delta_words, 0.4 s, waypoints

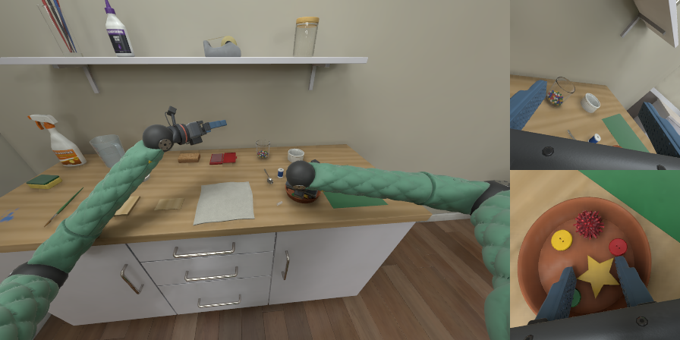R 204 475 536, 30 80 51, 86 0 -51, 48. L -157 232 646, 68 7 73, 67 -44 -59, 110. Camera 1408, 0 56 83, 100 0 0

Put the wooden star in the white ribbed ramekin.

R up 20 away 5 tipaway 0 close 8 L right 1 away 1
